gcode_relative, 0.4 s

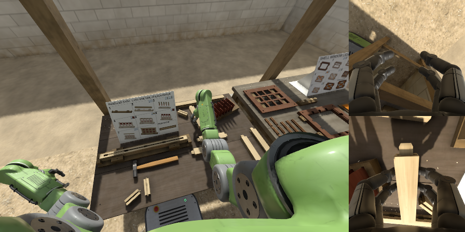R 565 -319 799, 1 -5 -100, -7 100 -5, 32, tips 18 -24 145, 18 24 146, -18 24 146, -18 -23 146. L 383 575 756, 0 0 -100, 84 54 0, 50, tips 18 33 147, 18 -33 146, -18 -33 146, -18 33 147. Base. Head -14 53. Camera 107 -18 1542, 59 -15 -80, -24 -97 0

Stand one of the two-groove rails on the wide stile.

T1 G91 G1 X-70.5 Y30.8 Z50.4 A-13.8 B1.0 C21.0 S16.9
T2 G91 G1 X-0.3 Y0.2 Z0.1
